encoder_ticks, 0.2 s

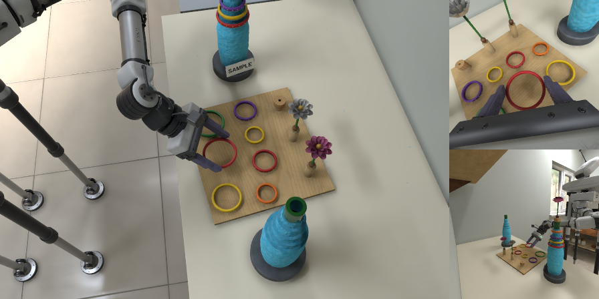R joints -45 88 106 133 148 68 -83, 707 -178 62, 67 -24 -70, -34 -94 0, 79. Torso joints 634. Camera 682 -585 817, 4 47 -88, 99 -14 -3
1539,3046,3253,3557,3736,2824,1109,79,634

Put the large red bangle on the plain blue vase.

1545,3091,3196,3567,3660,2833,1117,77,632
